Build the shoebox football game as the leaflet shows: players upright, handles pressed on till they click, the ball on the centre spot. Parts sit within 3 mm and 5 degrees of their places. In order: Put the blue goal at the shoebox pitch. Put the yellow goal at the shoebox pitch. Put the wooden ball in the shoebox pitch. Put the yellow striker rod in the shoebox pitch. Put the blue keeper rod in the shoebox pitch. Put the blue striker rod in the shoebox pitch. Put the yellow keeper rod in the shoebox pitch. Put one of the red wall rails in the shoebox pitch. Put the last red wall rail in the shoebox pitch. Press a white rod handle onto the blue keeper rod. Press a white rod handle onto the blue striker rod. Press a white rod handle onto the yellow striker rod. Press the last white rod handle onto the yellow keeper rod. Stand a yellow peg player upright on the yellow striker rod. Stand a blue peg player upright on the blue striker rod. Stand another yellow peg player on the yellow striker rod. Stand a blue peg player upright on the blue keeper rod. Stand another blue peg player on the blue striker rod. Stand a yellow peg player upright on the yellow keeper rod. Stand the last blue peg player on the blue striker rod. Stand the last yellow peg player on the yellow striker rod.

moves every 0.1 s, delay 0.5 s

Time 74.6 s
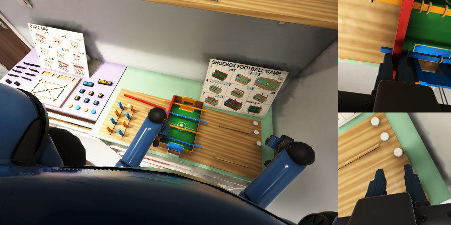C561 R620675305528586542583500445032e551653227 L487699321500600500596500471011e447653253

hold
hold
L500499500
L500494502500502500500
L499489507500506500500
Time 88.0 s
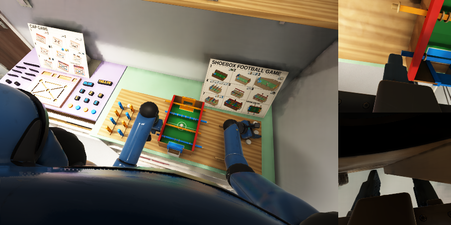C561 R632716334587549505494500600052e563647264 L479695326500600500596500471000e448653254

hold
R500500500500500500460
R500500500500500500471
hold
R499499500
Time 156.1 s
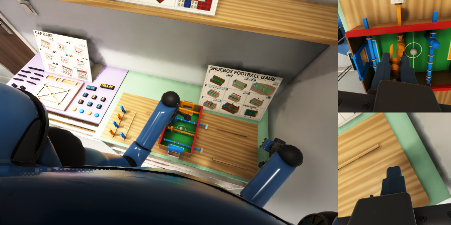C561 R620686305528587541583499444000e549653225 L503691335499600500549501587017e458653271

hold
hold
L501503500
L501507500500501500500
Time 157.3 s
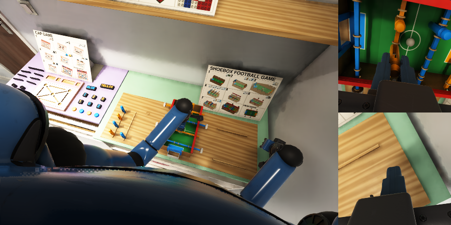C561 R620686305528587541583499444000e549653225 L515702334500600500530500596017e463652274

L500509500
L500516500
L500521499
L500521499500499500500
L500518500
L500511500
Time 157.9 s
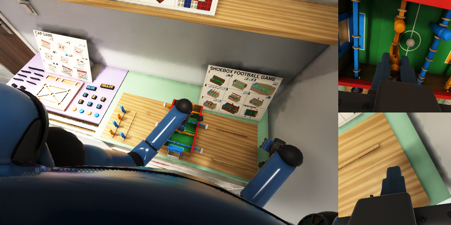C561 R620686305528587541583499444000e549653225 L516703334500600500530500596017e463652274

L500506500
hold
hold
hold
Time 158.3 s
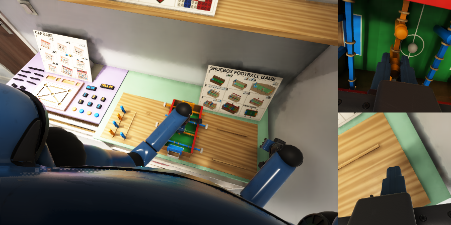C561 R620686305528587541583499444000e549653225 L516712334500600499529501596017e463652274

L500500500500500500515
hold
hold
hold
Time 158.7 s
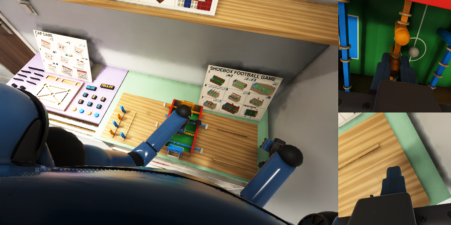C561 R620686305528587541583499444000e549653225 L516715334500600499529500596017e463652274

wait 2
L500498500
L500492500
L499484500500501500500
L491477499500504500500
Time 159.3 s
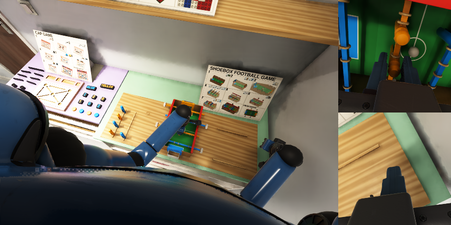C561 R620686305528587541583499444000e549653225 L516715334500600500529500596032e463652274

L481474498500509500500
L465481497500518500500
L451491497500525500500
L443498497500529500500
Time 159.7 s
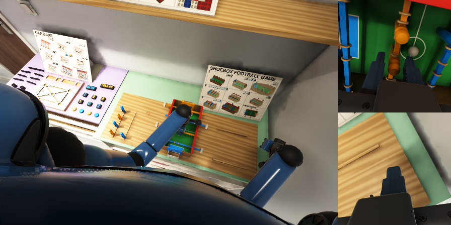C561 R620686305528587541583499444000e549653225 L516714334500600500529500596032e463652274

L441500496500530501500
L440502496500530501500
L440503496500531501500
L440503496500531501500
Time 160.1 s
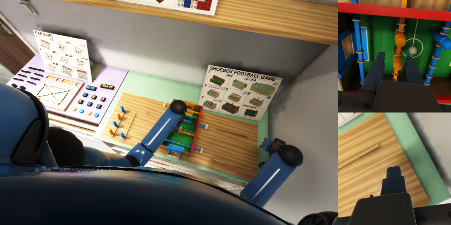C561 R620686305528587541583499444000e549653225 L507704334500600500543500590032e458653270

L440503496500531501500
L440503497501531501500
L440503496501531501500
L440503496500530501500
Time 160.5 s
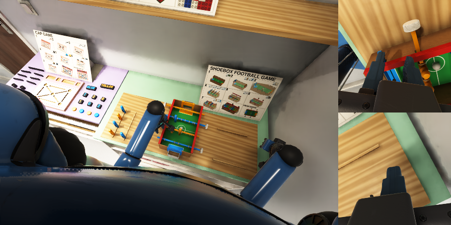C561 R620686305528587541583499444000e549653225 L482704332501600500578500563032e451653259

L444503496500528501500
L456503497500522502500
L470502498500515502500
L485501500500508501500
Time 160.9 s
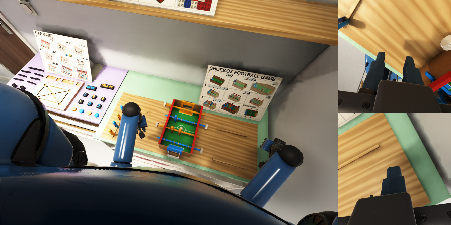C561 R620686305528587541583499444000e549653225 L456705330501600500598499520032e451653251

hold
L499500500
hold
L500501500500500500504
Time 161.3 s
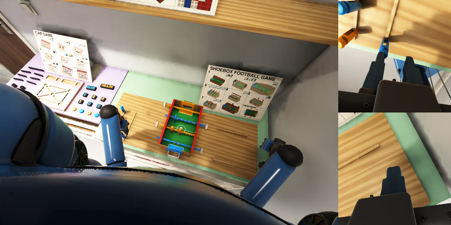C561 R620686305528587541583499444000e549653225 L433706328501600500598499480032e454653252

L501506500
L501513501
L501520500
L500523500
L500518500
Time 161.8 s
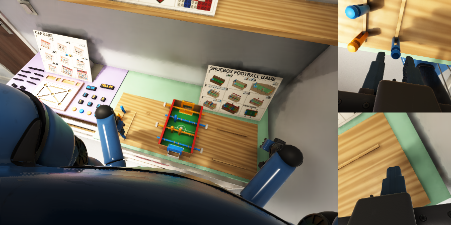C561 R620686305528587541583499444000e549653225 L429706328500600500596500473032e454653253

L500511500
L500505500
hold
hold
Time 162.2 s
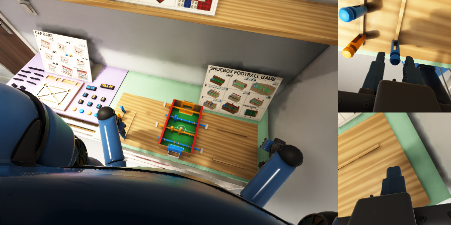C561 R620686305528587541583499444000e549653225 L429712329500600500596500473032e454653253

hold
hold
L500500500500500500464
hold
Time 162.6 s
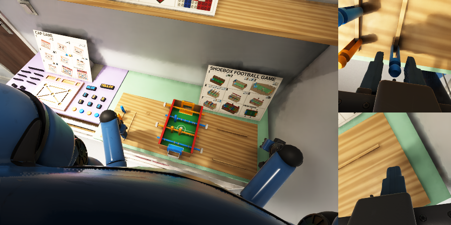C561 R620686305528587541583499444000e549653225 L429718329500600500596500473036e454653253

hold
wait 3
L500495500
L500488500
L503479499500502500500
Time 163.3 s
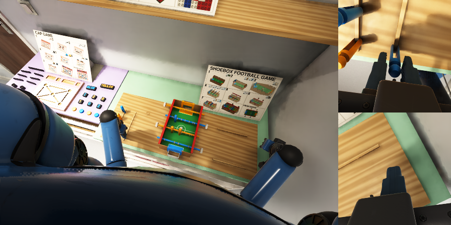C561 R620686305528587541583499444000e549653225 L429718329500600500596500473019e454653253

L510471499500505500500
L522470497500512500500
L538475494499522500500
L550480492499528500500
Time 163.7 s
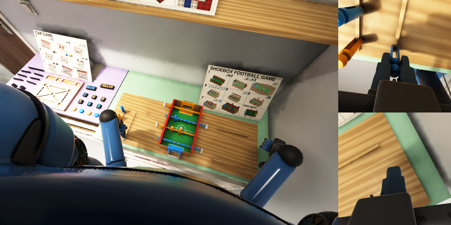C561 R620686305528587541583499444000e549653225 L429716329500600500596500473017e454653253

L555483492500531500500
L557484491500532499500
L558485491499532499500
L558486491499533499500
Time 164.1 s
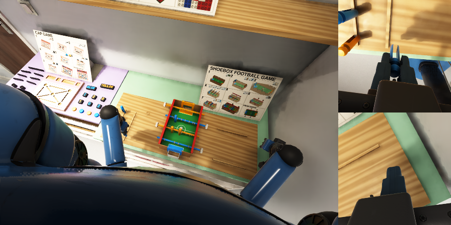C561 R620686305528587541583499444000e549653225 L436704328500600500592500460017e454653250

L558488491499533499500
L559493491500533499500
L560499492500533499500
L558506491499533499500
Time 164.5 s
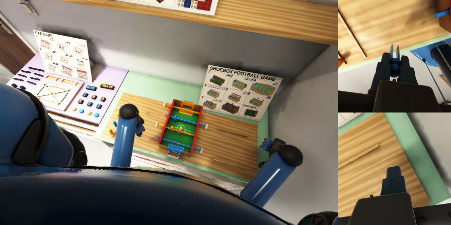C561 R620686305528587541583499444000e549653225 L460697324499600500564501423017e450652246

L555512492499531499500
L546514493499525499500
L532512495500518499500
L517508498500510499500
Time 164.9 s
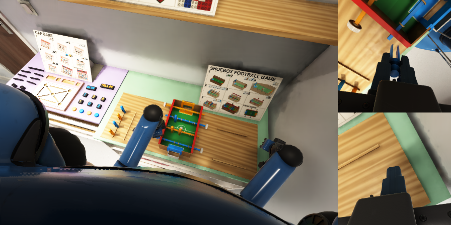C561 R620686305528587541583499444000e549653225 L486692320499600501518501402017e447653252

L506504499500504499500
hold
L500500500
hold
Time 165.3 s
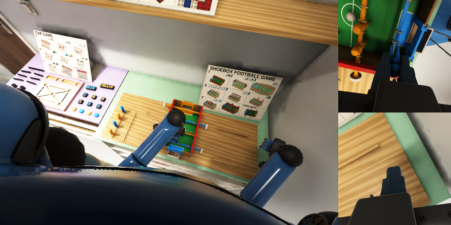C561 R620686305528587541583499444000e549653225 L507697317499600500477500403017e452653261

hold
L499501499
L498502498500501501500
L498505499
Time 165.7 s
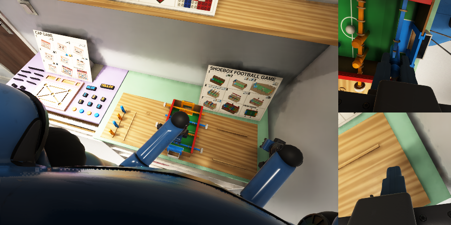C561 R620686305528587541583499444000e549653225 L510699317500600500471500404017e453653262

L499507500
L499507500
L500506499
L500503500
hold
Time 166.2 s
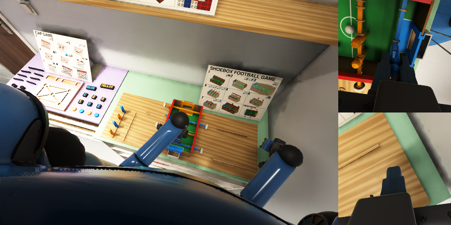C561 R620686305528587541583499444000e549653225 L510699316499600500471500404017e453653262

hold
hold
L500504500
L500510500
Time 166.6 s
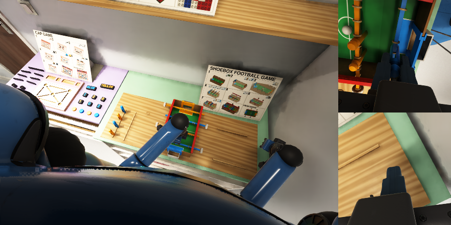C561 R620686305528587541583499444000e549653225 L510702316499600500470500405017e453653262

L500517500
L501521500501499500500
L500520500
L500517500
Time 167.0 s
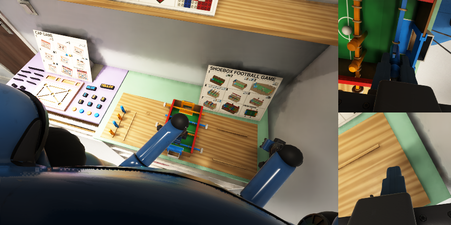C561 R620686305528587541583499444000e549653225 L510703316499600500470500405017e453653262

L500512500
L500506500
L500502500
hold
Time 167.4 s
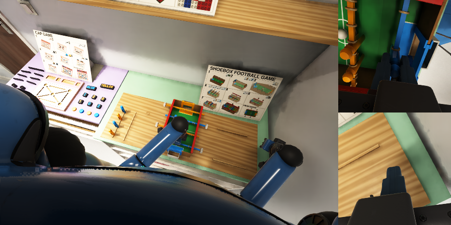C561 R620686305528587541583499444000e549653225 L510711316499600501471500404017e452653262

L500500499
hold
L500500500500500500515
hold
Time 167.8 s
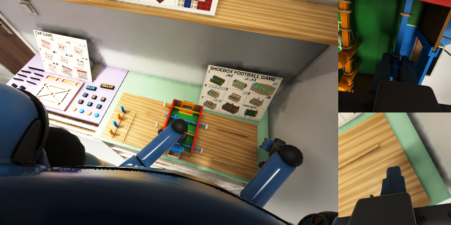C561 R620686305528587541583499444000e549653225 L510715317499600501471501404017e452653261

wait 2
L500498500
L500491500
L498483501500499500500
L491477505500496500500
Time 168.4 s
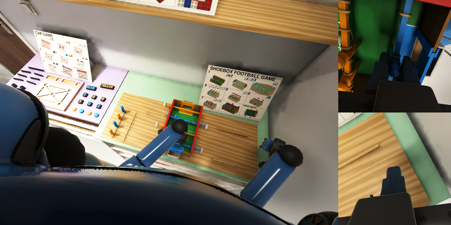C561 R620686305528587541583499444000e549653225 L510715316499600501471501404030e452653261

L482475511499491500500
L469482520499483500500
L457492529500477500500
L451499533500475500500
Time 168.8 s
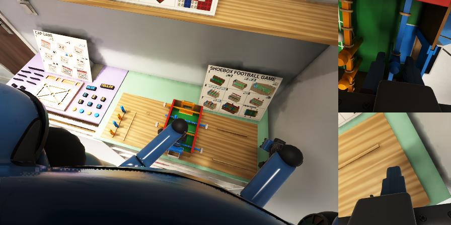C561 R620686305528587541583499444000e549653225 L510713317499600501471501404032e452653261

L449501534500474500500
L449502534501473501500
L449502534501473501500
L449502534500473501500
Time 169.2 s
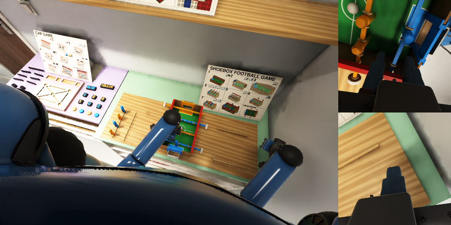C561 R620686305528587541583499444000e549653225 L499704323499600500490500400032e451653261

L448501535500473501500
L448501535501473501500
L448502535501473500500
L448502535501473500500
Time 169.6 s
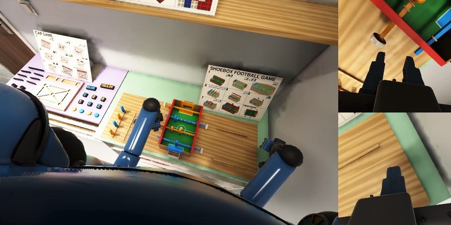C561 R620686305528587541583499444000e549653225 L477704338500600500530500405032e452653262

L449501535501473501500
L449501534500474501500
L452502532500475501500
L463502526501480501500
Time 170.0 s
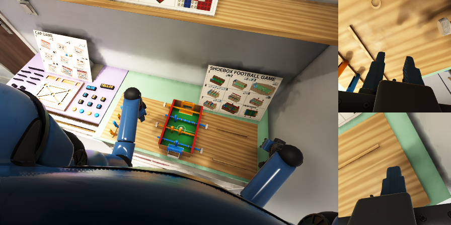C561 R620686305528587541583499444000e549653225 L454705353500600499566500425032e452653272

L475501518501487501500
L487500509500493500500
hold
hold
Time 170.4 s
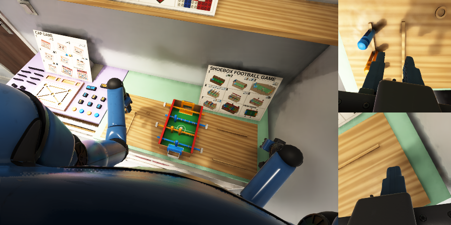C561 R620686305528587541583499444000e549653225 L431706367500600499590499457032e447649287

hold
L501506501501500501504
L502514502
L502520501500501500500
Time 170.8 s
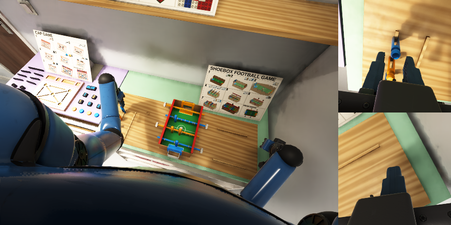C561 R620686305528587541583499444000e549653225 L422706374501600499596499474032e442645296

L501523500
L500518500500500500500
L500511500
hold
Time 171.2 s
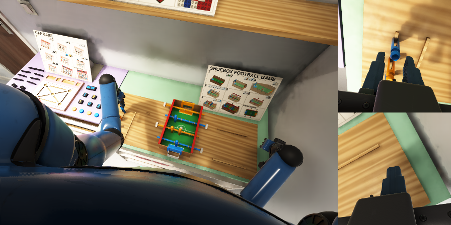C561 R620686305528587541583499444000e549653225 L422708374500600500596500474032e442646297

L500501500
hold
hold
L500499500500500500464
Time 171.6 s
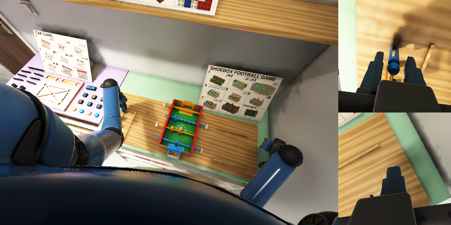C561 R620686305528587541583499444000e549653225 L423717374500600500596500473036e442645298

hold
hold
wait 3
L500499500
L500493500
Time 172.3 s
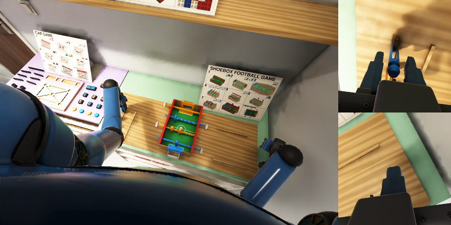C561 R620686305528587541583499444000e549653225 L423718374500600500596500473036e442645298

L501485499
L505476498500502500500
L513470497500506500500
L528474493500513500500
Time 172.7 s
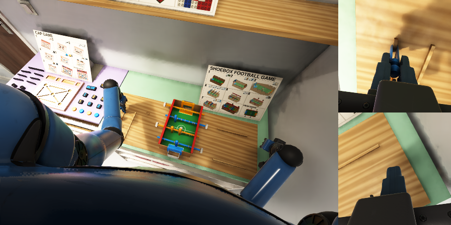C561 R620686305528587541583499444000e549653225 L423718374500600500596500473017e442645298

L543482491499520500500
L552487489499524500500
L555488488499525499500
L556489487499526499500
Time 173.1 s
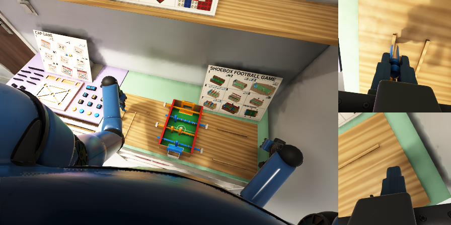C561 R620686305528587541583499444000e549653225 L424709374500600501596501471017e443646296

L556489488500526499500
L556489488500526499500
L556489487500526500500
L556489487500526500500
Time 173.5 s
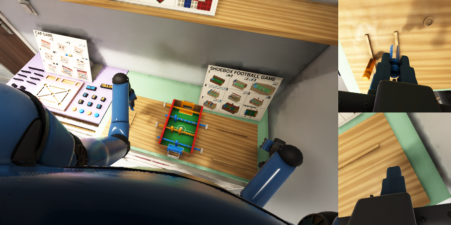C561 R620686305528587541583499444000e549653225 L443701370499600500582501443017e448648291

L557490488499526499500
L557490488499526499500
L556492488500526500500
L557494488500526500500
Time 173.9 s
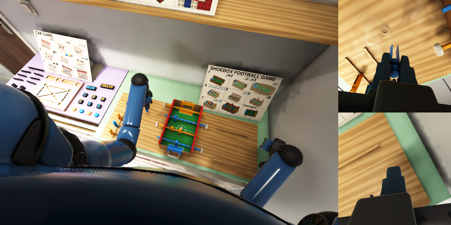C561 R620686305528587541583499444000e549653225 L468696365500600500554501416017e455650287

L556498488499526499500
L550506490500523499500
L541515491500519499500
L526518494500512499500
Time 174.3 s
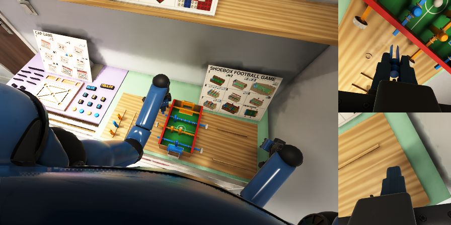C561 R620686305528587541583499444000e549653225 L493692359499600500516500401017e462649287

L513517498500506499500
L504510499
hold
hold
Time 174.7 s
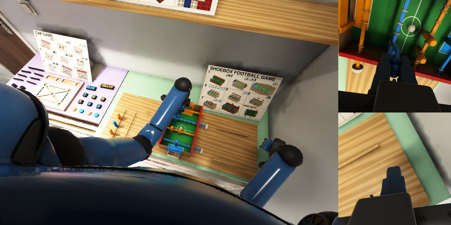C561 R620686305528587541583499444000e549653225 L516693354499600500480500402017e470647289

L500500500
L500501500
L499503500500501500500
L499506499
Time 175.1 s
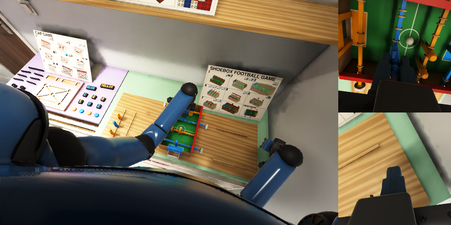C561 R620686305528587541583499444000e549653225 L522699353500600500471500404017e473646290

L499508499
L499508500
L500505500
hold
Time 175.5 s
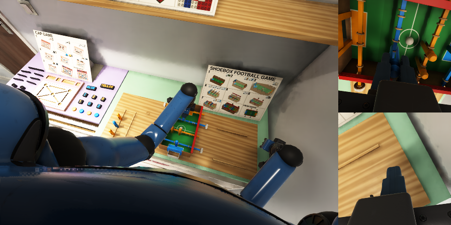C561 R620686305528587541583499444000e549653225 L521699353500600500471500404017e473646290

hold
hold
L500504500
L500510500
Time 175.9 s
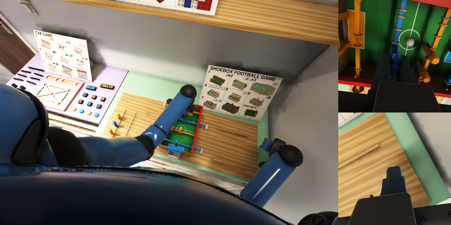C561 R620686305528587541583499444000e549653225 L521702353500600500471500404017e473646289

L500516500
L500520501
L500520501
L500518500
L500512500
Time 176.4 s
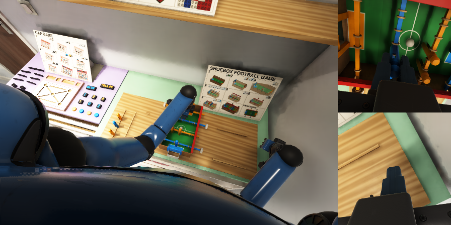C561 R620686305528587541583499444000e549653225 L521703353500600500471500404017e473646289

L500506500
L500502500500499500500
hold
hold
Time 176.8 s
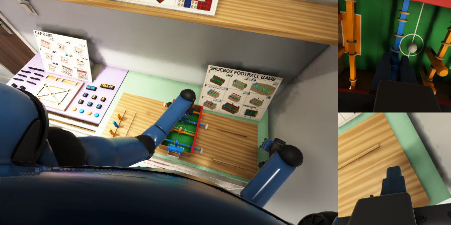C561 R620686305528587541583499444000e549653225 L521712353500600500471500404017e473646290

L500500500500500500515
hold
hold
hold
